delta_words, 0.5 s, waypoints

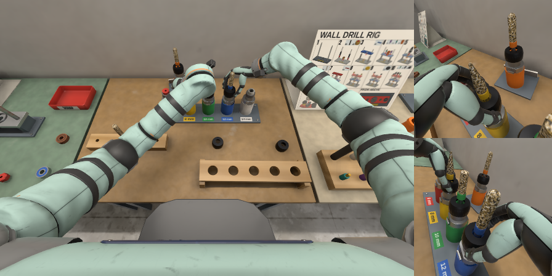R 90 468 469, -37 88 -29, -63 0 78, 41, tips 13 12 105, 20 66 105, 5 65 105. L -77 466 467, 16 88 44, 94 -1 -33, 43, tips 13 -11 105, 20 -66 106, 5 -66 106. Base. Head 0 56. Camera 1395, 0 87 48, 100 0 0

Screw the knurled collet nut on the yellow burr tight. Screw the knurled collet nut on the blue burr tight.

R right 0 cw 10 close 17t501512498i499494500m500495500 L left 1 down 1 near 1 cw 10 close 17t501492499i499508499m500505499 B500500500
